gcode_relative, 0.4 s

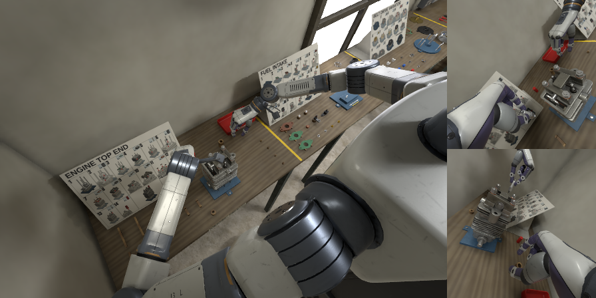R 541 -54 147, -1 24 -97, 27 94 23, 16, tips 23 25 125, 21 67 126, 7 44 74, -10 40 66, -21 39 60. L 462 224 249, 1 0 -100, -93 36 -1, 0, tips 15 -35 124, 17 -55 125, 6 -45 63, -10 -43 56, -22 -42 51. Base. Camera 88 344 950, 44 -31 -84, -58 -82 0

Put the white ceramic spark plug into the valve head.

T1 G91 G1 X0.0 Y0.0 Z0.0 A0.0 B0.0 C0.0 S15.5
T2 G91 G1 X-2.0 Y-23.0 Z41.4 A0.0 B0.0 C2.2 S0.0
